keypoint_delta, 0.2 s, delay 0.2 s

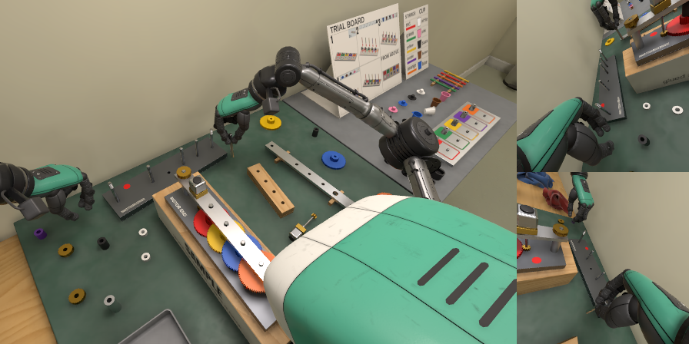R -25 474 518, 0 100 -1, -99 0 14, 0, tips 15 42 123, 21 56 126, 4 56 125, -10 40 66, -22 39 60. L -327 527 338, 0 100 0, -41 0 -91, 14, tips 15 -26 124, 21 -56 126, 4 -56 126, -9 -33 67, -20 -34 61. Base. Camera 621, 6 75 66, 100 -8 0

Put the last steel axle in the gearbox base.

R440502495499499500500499502t499504499i501499500m500496498r500500500l500500500 L500501500501499505498499496t500500500i500500500m500501500r500500500l501500500 B500500500
